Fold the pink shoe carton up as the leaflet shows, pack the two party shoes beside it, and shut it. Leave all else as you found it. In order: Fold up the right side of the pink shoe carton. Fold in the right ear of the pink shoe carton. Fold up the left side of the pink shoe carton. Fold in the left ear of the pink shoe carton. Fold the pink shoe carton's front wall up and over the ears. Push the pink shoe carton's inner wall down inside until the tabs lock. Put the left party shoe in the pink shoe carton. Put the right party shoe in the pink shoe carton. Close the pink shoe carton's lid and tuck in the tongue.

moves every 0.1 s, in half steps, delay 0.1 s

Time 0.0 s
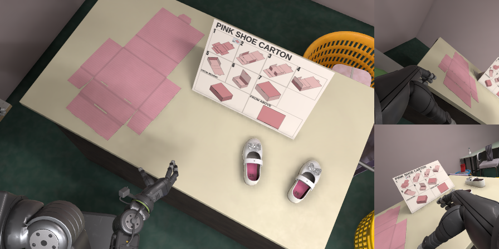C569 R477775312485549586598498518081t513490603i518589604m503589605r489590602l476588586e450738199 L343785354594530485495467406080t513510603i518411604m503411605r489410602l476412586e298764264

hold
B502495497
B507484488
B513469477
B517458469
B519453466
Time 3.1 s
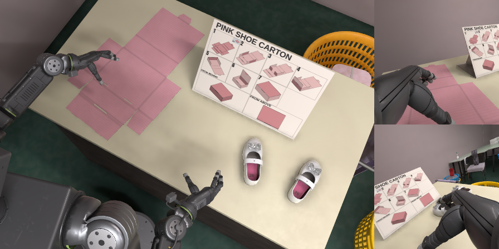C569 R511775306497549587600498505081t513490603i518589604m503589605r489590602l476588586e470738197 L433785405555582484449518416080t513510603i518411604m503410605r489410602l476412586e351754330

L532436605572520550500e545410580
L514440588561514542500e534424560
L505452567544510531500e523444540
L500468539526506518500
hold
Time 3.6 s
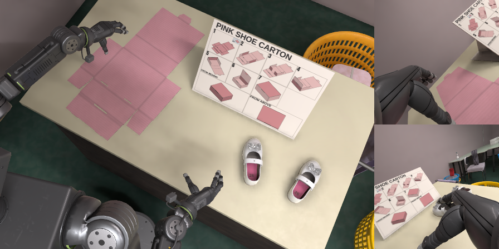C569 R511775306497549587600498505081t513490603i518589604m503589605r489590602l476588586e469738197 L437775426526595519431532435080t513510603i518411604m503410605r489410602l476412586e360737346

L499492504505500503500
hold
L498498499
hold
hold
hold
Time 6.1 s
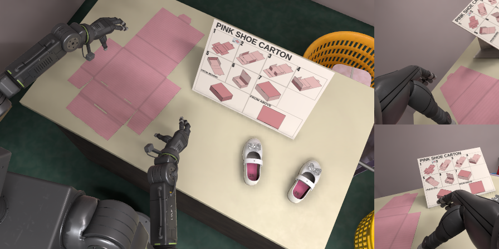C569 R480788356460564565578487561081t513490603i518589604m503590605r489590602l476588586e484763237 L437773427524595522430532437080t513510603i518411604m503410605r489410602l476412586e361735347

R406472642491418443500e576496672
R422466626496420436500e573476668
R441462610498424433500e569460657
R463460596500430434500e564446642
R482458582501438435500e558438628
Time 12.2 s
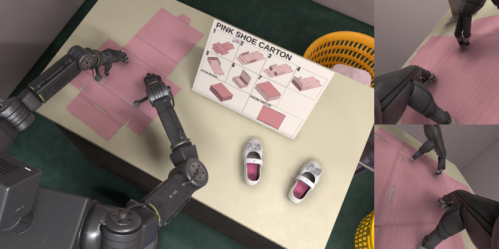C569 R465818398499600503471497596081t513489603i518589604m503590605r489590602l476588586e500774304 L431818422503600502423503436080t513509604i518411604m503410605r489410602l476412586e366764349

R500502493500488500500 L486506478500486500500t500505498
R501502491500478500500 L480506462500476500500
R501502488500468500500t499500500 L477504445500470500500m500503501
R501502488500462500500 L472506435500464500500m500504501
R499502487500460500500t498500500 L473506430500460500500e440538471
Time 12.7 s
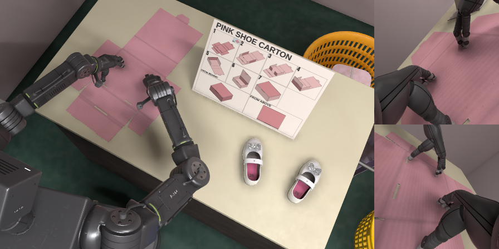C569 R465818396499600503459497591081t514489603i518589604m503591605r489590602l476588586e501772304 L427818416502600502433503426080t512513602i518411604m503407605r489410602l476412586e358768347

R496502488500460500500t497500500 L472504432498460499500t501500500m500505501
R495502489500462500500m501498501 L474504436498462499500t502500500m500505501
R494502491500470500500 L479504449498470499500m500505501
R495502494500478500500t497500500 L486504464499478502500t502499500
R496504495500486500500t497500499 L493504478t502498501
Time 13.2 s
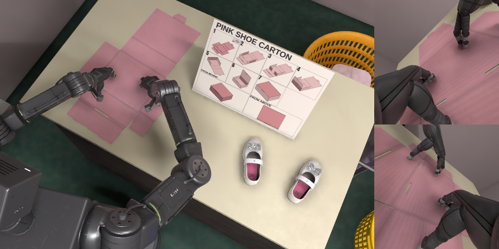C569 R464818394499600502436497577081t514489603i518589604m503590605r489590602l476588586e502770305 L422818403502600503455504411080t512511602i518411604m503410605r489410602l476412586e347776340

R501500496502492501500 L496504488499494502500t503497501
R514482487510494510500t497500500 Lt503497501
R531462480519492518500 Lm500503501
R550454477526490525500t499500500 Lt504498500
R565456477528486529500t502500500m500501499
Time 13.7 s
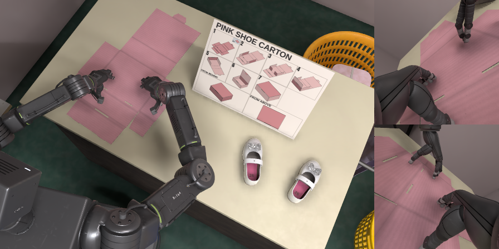C569 R468814392490599511432485572081t510489603i518589604m504589606r489590602l476588586e506771300 L422818401501600503457503410080t512508603i518411604m504410605r489410602l476412586e347776339

R576464478528484529500 L499506497
R579472482527486528500 Lt505498501
R558482487520490521500
R532490493
Lt505498500
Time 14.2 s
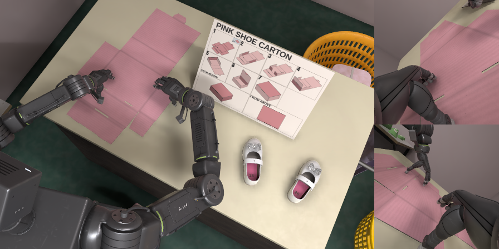C569 R481808389472593525431462561081t513489603i518589604m504590605r489590602l476588586e511773292 L422818401501600503457503410080t512508603i518411604m503410605r489410602l476412586e347776339

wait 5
R500500500
hold
hold
R498500499
hold
Lt503498501
hold
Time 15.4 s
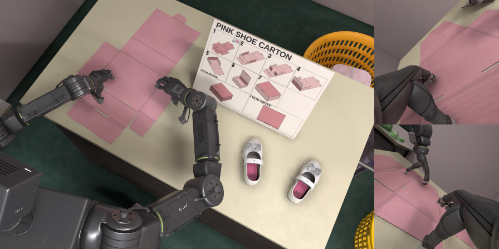C569 R481808389471592525431462561081t513489603i518589604m504590605r489590602l476588586e511773292 L422818401501600503457503410080t514508603i518411604m503410605r489410602l476412586e347776339

hold
hold
hold
Lt502498500
hold
Lm499504500
hold
hold
hold
Lm500503501
hold
hold
Lm501503501
Lm501502501
Lt503498500
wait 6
Lm500502501
hold
hold
Lm501501501
hold
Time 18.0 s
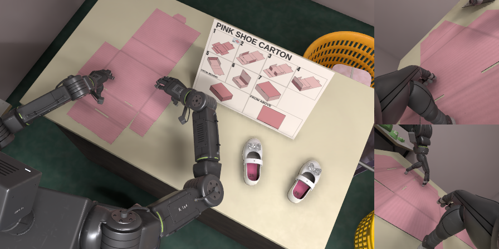C569 R481808389471592525431462561081t513489603i518589604m504590605r489590602l476588586e511773292 L422818401501600503457503410080t514508602i518411604m503411606r489410602l476412586e347776339

hold
hold
Lm500501500
hold
hold
Lm501500500
hold
Lt501499501
hold
hold
Lt501498500
Lm500499500
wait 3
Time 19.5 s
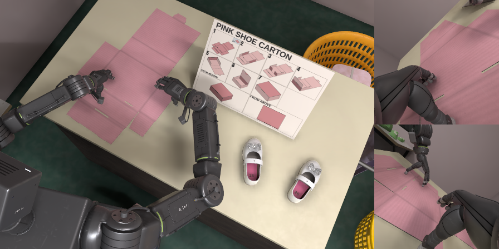C569 R481808389471592525431462561081t513489603i518589604m504590605r489590602l476588586e511773292 L422818401501600503457503410080t514507603i518411604m503411605r489410602l476412586e347776339

L500506500501500498500
hold
hold
hold
Lm501499501
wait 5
Lm500498500
hold
hold
Lm500498499
hold
hold
L499506497t501498501m501499500
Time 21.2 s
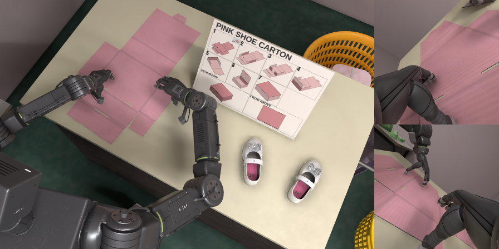C569 R481808389471592525431462561081t513489603i518589604m504590605r489590602l476588586e511773292 L422818401501600502457503410080t514508602i518411604m503410605r489410602l476412586e347776339

hold
hold
hold
Lm500501500
hold
hold
Lm500502501
hold
hold
hold
Lm500503500
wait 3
R491500503 L492490494502506497500m499502501
R480502508500502500500 L482474490505512493500
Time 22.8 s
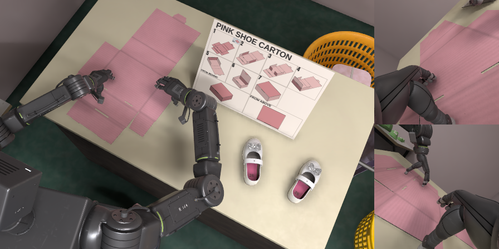C569 R481808389471592525431462561081t513489603i518589604m504590605r489590602l476588586e511773292 L422818401501600502457502410080t513507603i518411604m504410605r489410602l476412586e347776339

R472504512 L469468488508524491500
R469502513501504498500 L463472484511532488500t499503501m500499500
R470502511501504498500 L457482482512538486500
R470502511500504500500 L455488481513540485500t498503500
R470504511500504500500e491500513 L454492482513540485500t499502500
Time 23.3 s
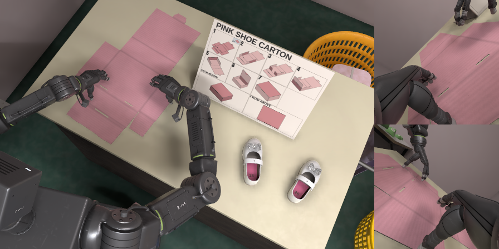C569 R475809392472593526432462563081t513489603i518589604m504590605r489590602l476588586e508774294 L415813398510599508438513422080t513509604i518411604m503411606r489410602l476412586e332774336

R470506511500504500500 L455494484513540485500
R470504511500504500500 L454494485513540485500
R472504509500504500500 L454492485513542485500
R472504509500504500500 L453494484511542484500
R472504509500504500500 L453494484511540484500
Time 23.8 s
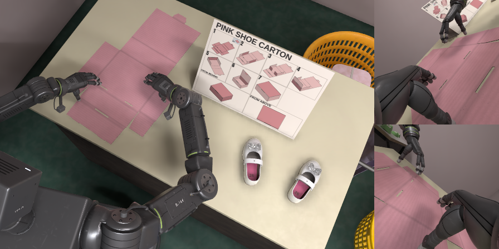C569 R469810395473593526434462565081t513489603i518589604m504590605r489590602l476588586e507774296 L407812395522597513422525443080t513510603i518411604m503411606r489410602l476412586e320769333

R472504509500504500500 L453494484511540484500
R473502508 L456494486513536485500e468478487
R481500506 L470494491510526490500e482490490
R489500502501502498500 L485496494e493496495
hold
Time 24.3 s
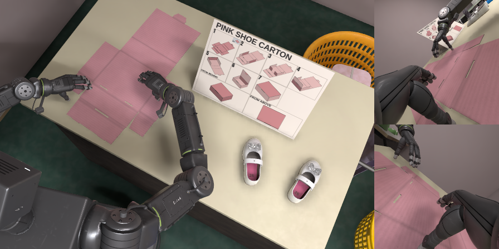C569 R464811397474593527435463566081t513489603i518589604m504590605r489590602l476588586e504775298 L399811393535593513413537467080t513510603i518411604m503411606r489410602l476412586e311762331

R499500497
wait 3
R501498498
R502498497 L503498499
hold
hold
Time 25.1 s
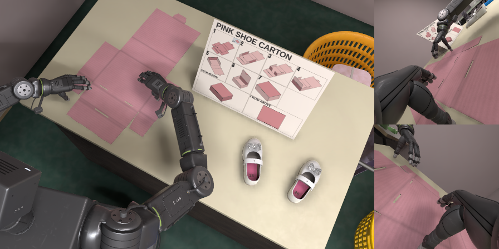C569 R464811397474593527435463566081t513489603i518589604m504590605r489590602l476588586e504775298 L399811393535593513413537468080t513510603i518411604m503411606r489410602l476412586e311762331

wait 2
Ri499500500m499494501r500499500
Ri498500500m499472496r500483501l501493503
Ri496500499m500453478r501456489l503469505
Rm502457463r502447464l506449488
Rm504477466r502464458l505455464
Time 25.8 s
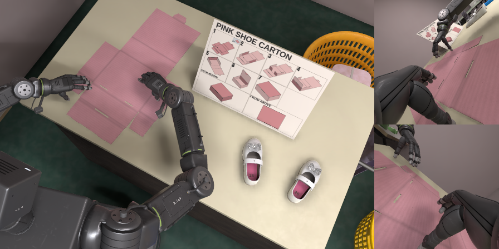C569 R464811397474593527435463566067t513489603i515588604m502550592r490557598l478567591e504775298 L399811393535593513413537468080t513510603i518411604m503411606r489410602l476412586e311762331

Ri499502499m502493479r501487469l505478461
Ri499503499m500498494r501499488l501497477
Rm500499496l500501493
Rr500501496l500500497
hold
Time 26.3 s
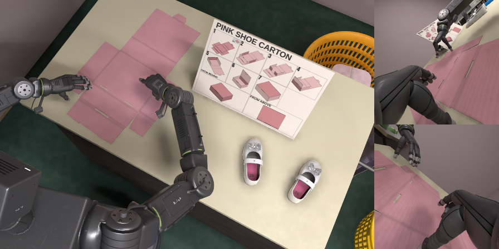C569 R464811397474593527435463566060t513490603i513588604m505536565r492533559l483533552e504775298 L399811393535593513413537468080t513510603i518411604m503411606r489410602l476412586e311762331

Rl500500499
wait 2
Li499500500m500505500r500501500
Li498500500m500526496r500517501l501507503
Li496500500m501546478r501544490l503531505
Li496500500m502543463r502553464l506551488
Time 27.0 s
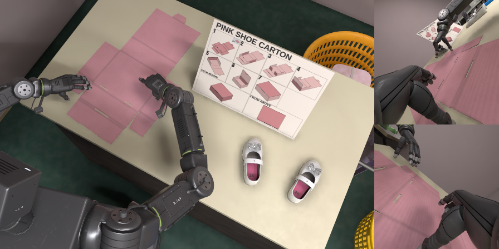C569 R464811397474593527435463566060t513490603i513589604m505536562r492534556l482533550e504775298 L399811393535593513413537468080t513510603i517411604m503420605r489414603l477414587e311762331

Lm503524466r501535457l505545464
Lr501513468l505522461
Lm500502494l501503477
Lm500501495r501500498l500499492
Lr501500498
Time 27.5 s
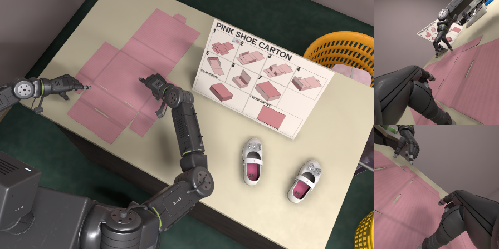C569 R464811397474593527435463566060t513490603i513589604m505536562r492534556l482533550e504775298 L399811393535593513413537468060t513510603i513412604m505463566r491467559l482468553e311762331

hold
Lr500500497l500500499
hold
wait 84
R499508497t500505501i500498500 L503510495t500494501i500502500
R499518497t500510499i500493502 L505520493t500490499i500507500
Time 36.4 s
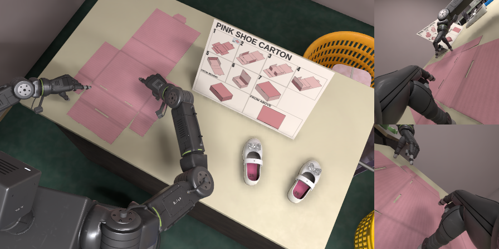C569 R464811397474593527435463566060t513490603i513589604m505536562r492534556l482533550e504775298 L399811393535593513413537468059t513510603i513413604m505463562r492467556l482467550e311762331

R501526496t500509498i500489496 L505528493t500488495i500512493
R499524497t500508495i500492497 L503526495t500493495i500510491
R499520497t500505494i500495494 L503522495t500496494i500503493
R498518499t500505495i500497495 L505516493t500496498i500502500
R498514499t500510500i500490499m500500499r500500499l500500499 L507510493t500487497i501511499m500500498r500500498l500500498
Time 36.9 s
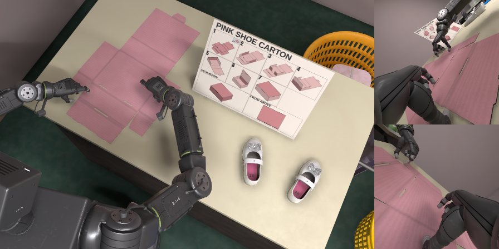C569 R464816396474593527435463566041t513503598i513576600m505536562r492534556l482533550e502776298 L400816392535593513413538468039t513496598i513426597m505463562r492467556l482467550e312765330

Rt501519498i502480496m500500497r500500497l500500498 L510506490t499500498i500500499m501500500r500499500l500500501
Rt500499499i500501498m500501500r500500499l500500501 L513504482t500503498m500500501l500500501
Rt500492498m500500501r500500501l500500501 L509500472500498500500m500500501l500500501
R499496497502500501500r500500501 L505498457500496500500t501505500
Rt500491500 L505498447t502505500
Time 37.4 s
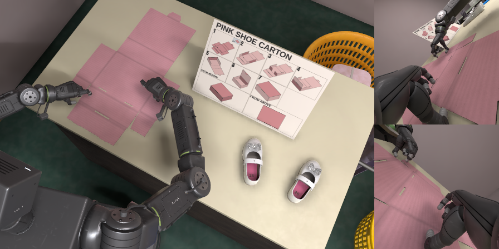C569 R464817397474593527435463566032t513509595i513572597m505537562r492534555l482533550e502777298 L401817389535593513413537467036t511494595i513426597m505463563r492466556l482467550e312765330

Rt500493500 L507500441500496500500
L512500438499496497500
Rt501495501 L514502434499496497500
L516502431498496499500t503502501
L518502432500494500500
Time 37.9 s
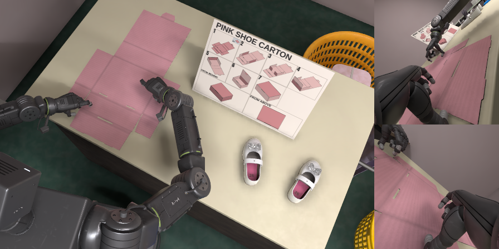C569 R464817396474593527435462566039t512503595i513574597m505536562r492534555l482533550e502777298 L403817377535593515414538465039t511496595i513426597m505463562r492466556l482467550e308764326

L519502438
Rt501498501 L518502447t504501502
L516502460500496500500
L512502472t505501501
Rt501499501 L510502482
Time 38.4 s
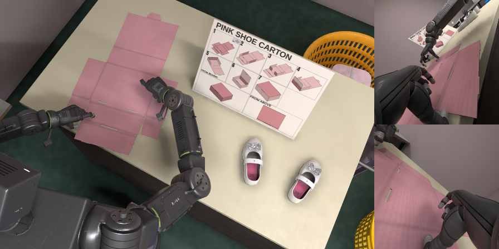C569 R464817396474593527435463566039t512503596i513574597m505536562r492534555l482533550e502776298 L407817366534593516415537462039t511496596i513426597m505463562r492466556l482467550e307770319

L505504489499498497500
L502502494
R498498499t502499501 L497500498
R498488499 L493494500
R498470499 L491474499t504501501
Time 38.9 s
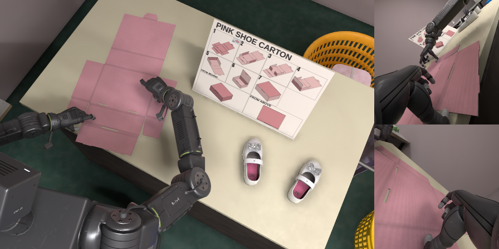C569 R464816396474593527435463566039t512504596i513574597m505536562r492534555l482533550e502776298 L407817364534593515416538461038t513496596i513426597m505463562r492466556l482467550e307772317

R499454497 L491456499
R499460497t499501499 L494458498t498499500
R499476497 Lt497499499
Lt497499499
hold
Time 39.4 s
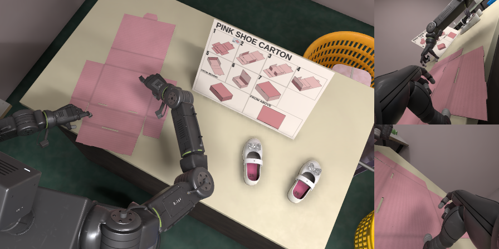C569 R464810396474593527435462566039t513504596i513574597m505536562r492534555l482533550e504775298 L406811364535593516416538461038t514496596i513426597m505463562r492466556l482467550e305769317

Lt499500500
hold
R512498494 L512498518501498503500
R531496487500498500500 L533496554498492506500
R550496481500496500500 L554494591497486508500
R558496477 L567494610495484507500
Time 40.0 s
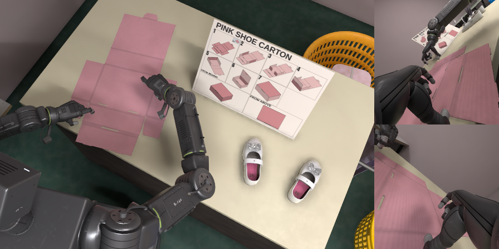C569 R467810395474593527435462566038t513504596i513574597m505536562r492534555l482533550e505775297 L408811369532593516416536459038t513496596i513426597m505463562r492466556l482467550e307770319

R558496477500496500500 L572492618497482508500
R555496477500496500500 L570490620496482509500
R548502480500496500500 L569492618496482509500
R540510481500496500500 L565500616496482509500
R529520486 L561514608497484508500
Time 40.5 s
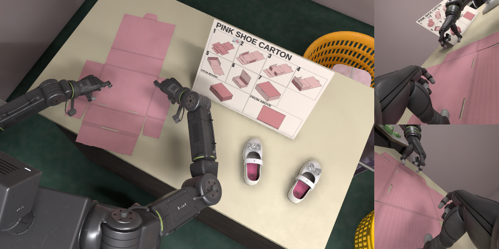C569 R479810391473593526433462564038t513504596i513574597m505536562r492534555l482533550e510773292 L424810397524596515420528446038t513496596i513426597m505463562r492466556l482467550e333775336

R520528489 L553534595497488508500
R509530494 L539542571498492506500
R501526496 L519538540
R495520497 L505528513
R491514499 L500524500
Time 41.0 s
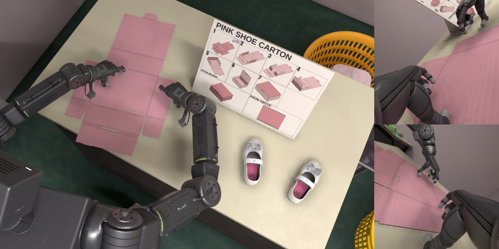C569 R482816390472593526433462563038t513504596i513574597m505536562r492534555l482533550e509775292 L431817411520597513422524442038t513496596i513426597m505463562r492466556l482467550e348773342

R491510499 L499518497
L499518497
hold
hold
Lt502502502
hold
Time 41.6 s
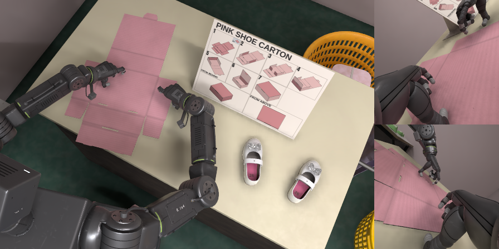C569 R481817390473593526432462563038t513504596i513574597m505536562r492534555l482533550e507776293 L431818411519597514422523441037t512494594i513426597m505463562r492466556l482467550e350773342

Lt502503503
R492502504t500500501
R483502507 Lt502503503
R478502507
R478502507e498498506 Lt503503503
R485502504 Le497500501
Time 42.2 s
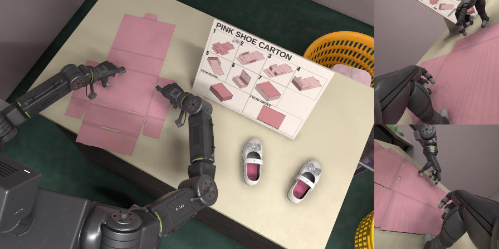C569 R479817390473593526432462563038t512504596i513574597m505536562r492534555l482533550e507776293 L431818411519597514422523441038t512495595i513426597m505463562r492466556l482467550e350773342

R491500503
R491498503
R492496504t502502500
R491490503 Lt504503503
R491484503t503504499
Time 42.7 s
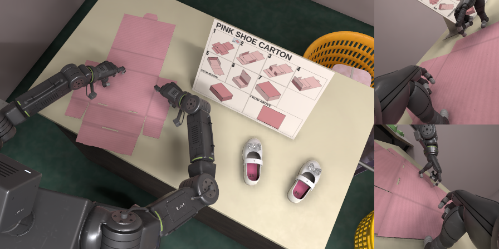C569 R477817391473593526432463563040t511502597i513574597m505536562r492534555l482533550e507775294 L431818411518597514422523441038t512495596i513426597m505463562r492466556l482467550e349772343

R489478502
R488474504t504505499
R485472504t504506499
R481468506t505506499 Lt505503502
R478466507t505507498
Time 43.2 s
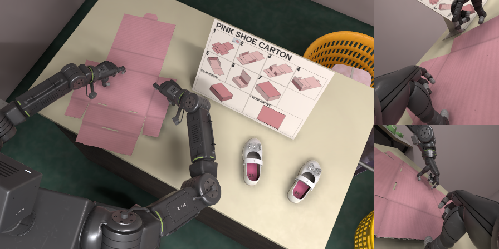C569 R477812391473593526432463563041t510502597i513574597m505536562r492534555l482533550e509774293 L431818411518597514422523442038t512496596i513426597m505463562r492466556l482467550e349772343

R473466508
R467466509t506508498 Lt505502502
R462466510
R456470514501506503500 Lt506502502
R451474517501512503500
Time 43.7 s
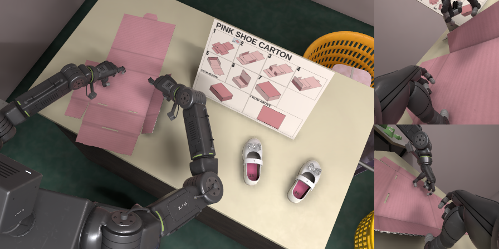C569 R472804392474593526432463563037t512506595i513574597m505536562r492534555l482533550e510772295 L431818411518597514422523442038t512495596i513426597m505463562r492466556l482467550e349772343

R449482521501520503500t505503500 Lt506503502
R447492520501526503500t504502501
R444506522502534504500t502500502
R435520523505542503500t500499503
R433534526505544503500t498496503 Lt505504502
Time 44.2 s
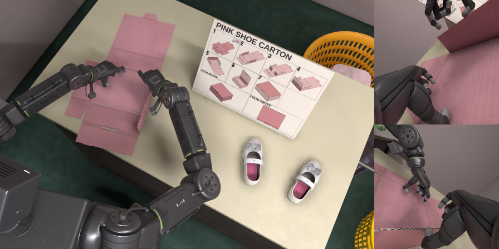C569 R461800397478593530447463576030t519513593i513574597m505536562r492534555l482533550e507773297 L431818411519597514422523442037t513494596i513426597m505463562r492466556l482467550e349772343

R435546528504544501500t496493503
R442554523503538502500t497494502 Lt505505502
R451564517503534499500t498496501
R468556512503524499500t498496501
R481544506503516499500
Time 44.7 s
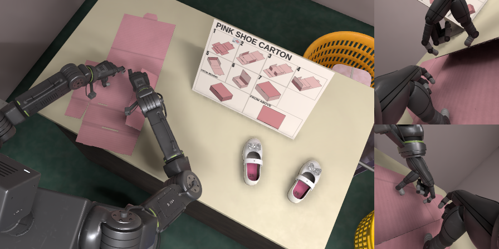C569 R451809401486592536467461586039t511504595i513574597m505536562r492534555l482533550e495782297 L431818411518597514422523442037t513495596i513426597m505463562r492466556l482467550e349772343

R489538505 Lt505505501
R495532507502502501500t506497503 Lt506506501
R509504501503488502500t507496504
R526474494505474503500t509495504 Lt507506501
R552458485505462503500t509495504
